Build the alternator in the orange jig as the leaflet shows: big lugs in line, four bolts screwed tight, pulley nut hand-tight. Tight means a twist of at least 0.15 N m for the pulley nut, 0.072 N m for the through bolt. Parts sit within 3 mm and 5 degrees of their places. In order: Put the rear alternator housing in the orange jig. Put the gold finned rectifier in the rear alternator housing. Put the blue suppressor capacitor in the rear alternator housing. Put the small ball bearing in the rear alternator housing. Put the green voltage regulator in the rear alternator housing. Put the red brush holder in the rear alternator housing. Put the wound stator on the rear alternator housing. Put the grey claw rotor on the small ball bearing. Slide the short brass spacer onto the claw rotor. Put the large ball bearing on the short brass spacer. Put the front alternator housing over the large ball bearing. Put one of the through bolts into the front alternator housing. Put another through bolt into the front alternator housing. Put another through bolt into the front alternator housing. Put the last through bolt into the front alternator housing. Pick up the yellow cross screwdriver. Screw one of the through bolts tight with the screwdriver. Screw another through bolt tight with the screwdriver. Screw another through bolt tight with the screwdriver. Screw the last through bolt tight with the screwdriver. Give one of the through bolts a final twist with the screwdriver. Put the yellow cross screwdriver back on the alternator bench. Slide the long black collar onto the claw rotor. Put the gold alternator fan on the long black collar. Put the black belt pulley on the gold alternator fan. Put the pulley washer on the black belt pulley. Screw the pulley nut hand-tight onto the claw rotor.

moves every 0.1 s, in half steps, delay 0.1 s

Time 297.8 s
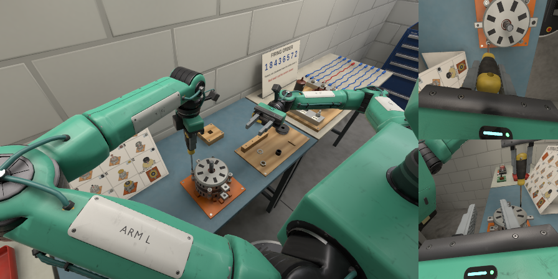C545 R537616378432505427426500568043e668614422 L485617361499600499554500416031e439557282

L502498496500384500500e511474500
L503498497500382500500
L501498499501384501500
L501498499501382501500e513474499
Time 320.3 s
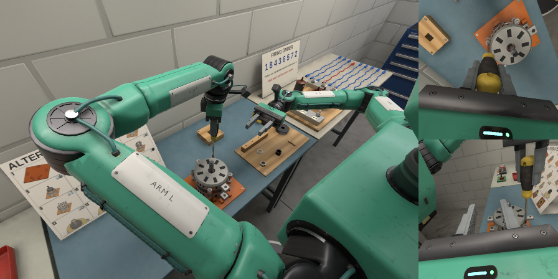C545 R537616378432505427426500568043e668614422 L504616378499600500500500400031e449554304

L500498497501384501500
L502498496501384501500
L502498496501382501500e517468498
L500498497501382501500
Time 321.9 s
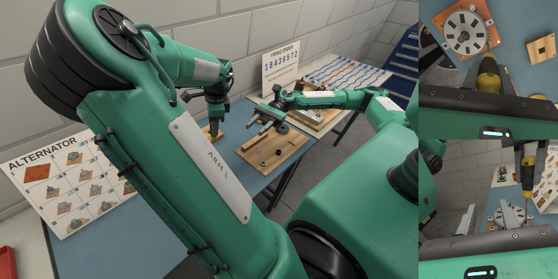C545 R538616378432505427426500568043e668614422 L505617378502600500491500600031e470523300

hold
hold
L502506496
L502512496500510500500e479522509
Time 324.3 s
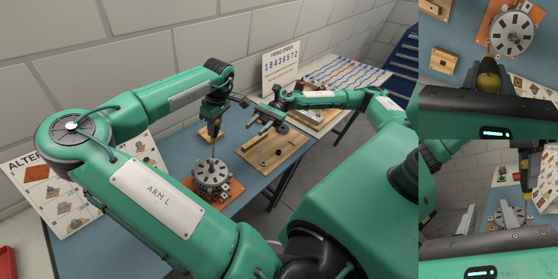C545 R538616378432505427426500568043e668614422 L504618377499600501434500425031e446560305

L500504497497620500500
L500502497500612500500
L500496497500566500500
L500490497500510500500e503492500
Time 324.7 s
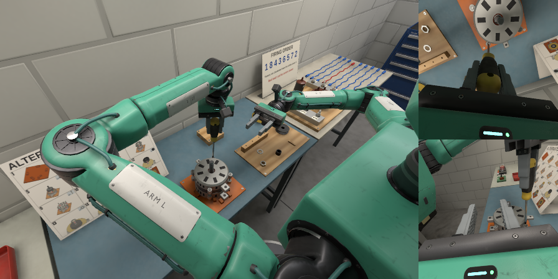C545 R537616378432505427426500568043e668614422 L504618378500600502400500496031e445566306

L500488497500450500500
L500492497501408501500
L500498497501388501500e507476499
L499498496501384501500
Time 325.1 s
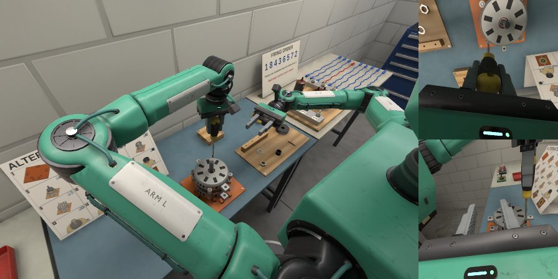C545 R537616378432505427426500568043e668614422 L504617378499600501411499454031e446563306

L499498496501384499500
L500498497501384499500e510474496
L500498497500382500500
L502496496501382501500
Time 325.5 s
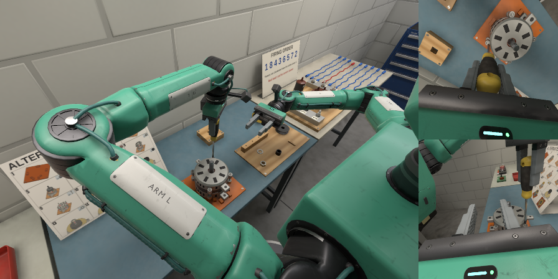C545 R537616378432505427426500568043e668614422 L504617377499600499488499401031e448556305

L500498497501384501500e511472497
L500498497501384501500
L500498497501384501500
L502498496501384501500e514470495
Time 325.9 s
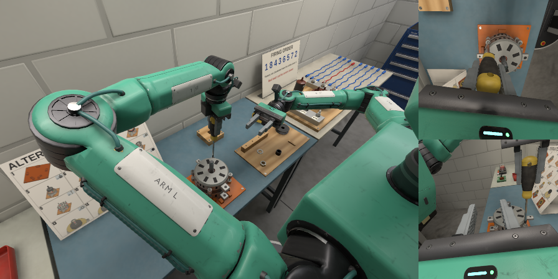C545 R537616378432505427426500568043e668614422 L504617377499600498559499420031e450551304

L500498497501382501500
L500498497503382500500e517466495
L500498497503384500500
L502498496500384500500e521464496
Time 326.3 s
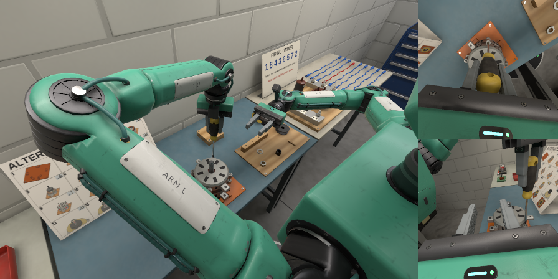C545 R537616378432505427426500568043e668614422 L504617377500600499600500494031e454544303

L502498496500384500500
L500498497501382501500
L500498497501384501500e530460496
L500498497501382501500
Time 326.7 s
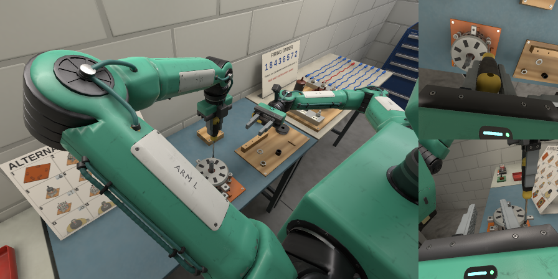C545 R537616378432505427426500568043e668614422 L505617377502600499561500579031e460534301

L500496497500382500500
L500498497500392500500e540462498
L499498499501432501500
L500496497501476501500
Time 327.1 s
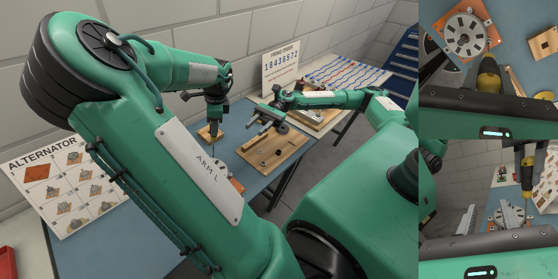C545 R537616378432505427426500568043e668614422 L505617378502600500496500600031e466527300

L500498497500496500500
hold
hold
hold
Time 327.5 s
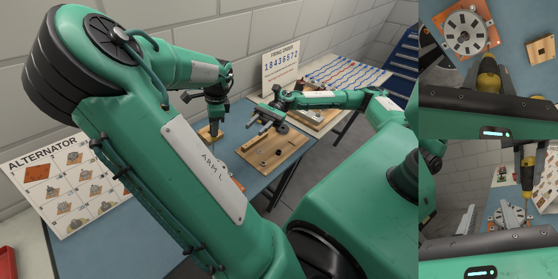C545 R537616378432505427426500568043e668614422 L505617378501600500491500600031e468525300

L500504497
L499510496500508500500
L499508496499548499500
L499504496499592499500
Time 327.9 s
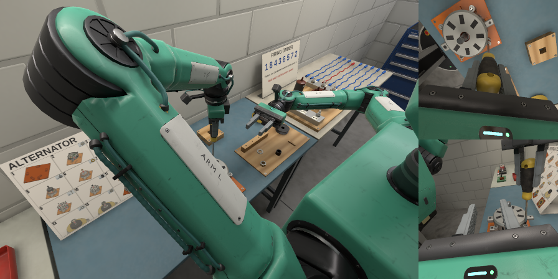C545 R538616378432505427426500568043e668614422 L505618378501600500498500600031e468526300

L499504496499614499500
L499504496499618499500
L499504496499618499500e466546511
L499504496499618499500
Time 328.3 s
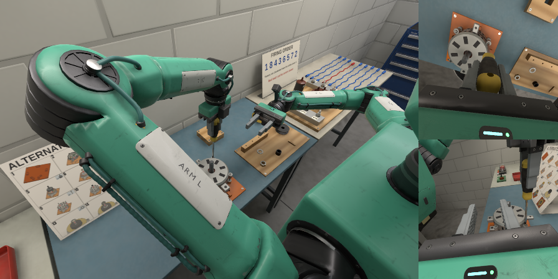C545 R537616378432505427426500568043e668614422 L505618377501600499572500569031e460535301

L499504496499618499500
L499504496497620497500e477544511
L497504497497618497500
L499504496499620499500
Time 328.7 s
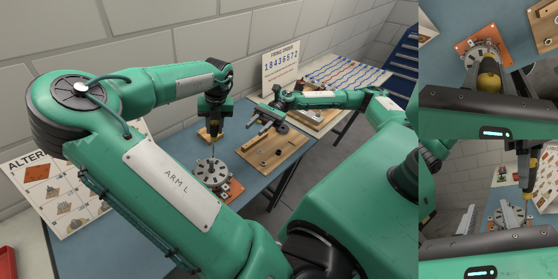C545 R537616378432505427426500568043e668614422 L504618378500600498598500479031e453545303

L499504496499620499500e483540511
L499504496499620499500
L499504496497620500500
L497504497497620500500e487534507
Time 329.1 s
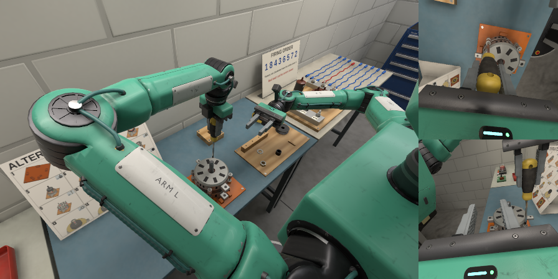C545 R538616378432505427426500568043e668614422 L504618377498600499546500411031e450552304

L497504497497618500500
L499504496500620500500
L499504496500620500500e489530505
L499502499499618501500
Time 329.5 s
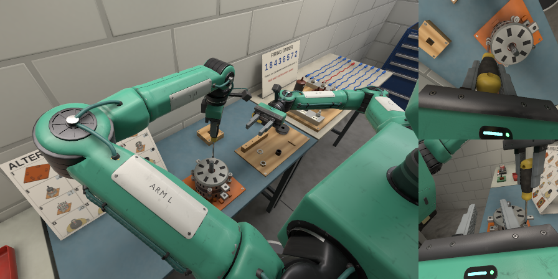C545 R538616378432505427426500568043e668614422 L504618377498600501471500404031e448557305

L499502499499618501500
L499502499500620500500e491534505
L500502497500620500500
L500502497500612500500e494522503
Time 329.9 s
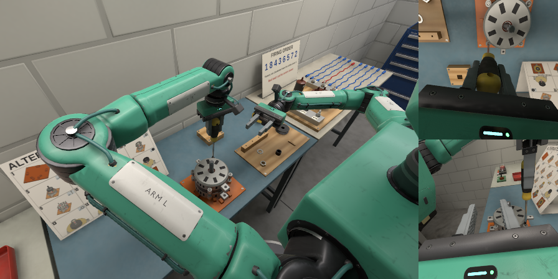C545 R537616378432505427426500568043e668614422 L504618378499600501408500460031e446563305

L500494497500566500500
L500488497500512500500
L500488497501452501500
L500494497501406501500
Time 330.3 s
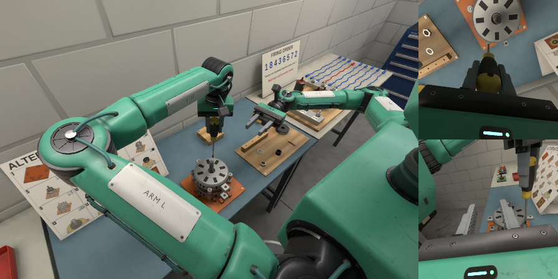C545 R537616378432505427426500568043e668614422 L504617378500600502400500492031e445565305

L500498497500386500500e508476500
L500498497501382499500
L500498497503384500500
L499498496501386501500e513474502
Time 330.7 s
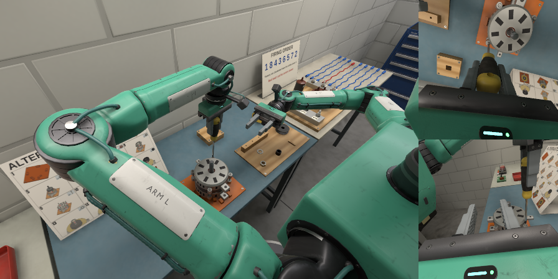C545 R537616378432505427426500568043e668614422 L504617378499600501439500421031e447560305

L499498496500384500500
L500496497501382501500e513470499
L500498497501380501500
L500498497503384500500e514470497
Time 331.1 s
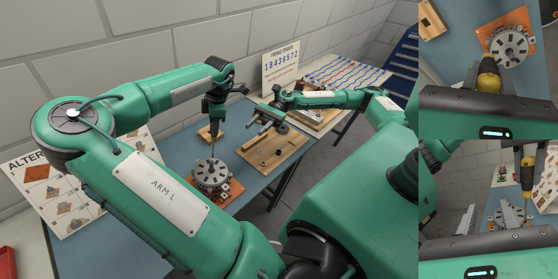C545 R537616378432505427426500568043e668614422 L504617378498600499531500405031e450552304

L499498496501384499500
L502498496500384500500e516468496
L502498496501382501500
L500496497501382501500
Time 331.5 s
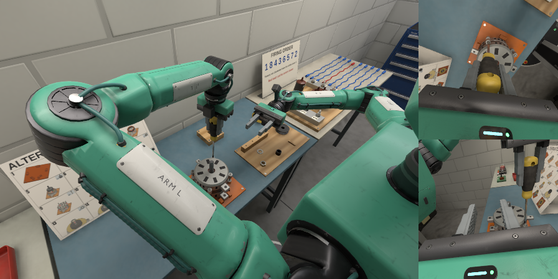C545 R537616378432505427426500568043e668614422 L504617377499600498593500463031e453545303

L500498497501384501500e520468495
L500498497501382501500
L501498499501384501500e524462496
L501498499500384500500
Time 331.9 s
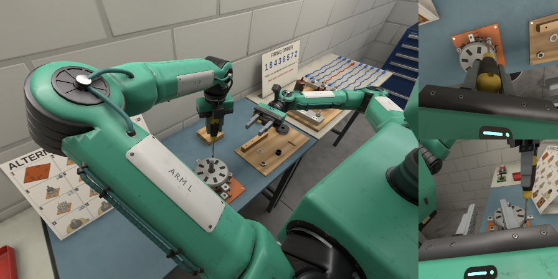C545 R537616378432505427426500568043e668614422 L504617377501600498593500537031e456540302

L500498497500384500500
L500498497501382501500e534458495
L500496497501382501500
L500496497501392501500
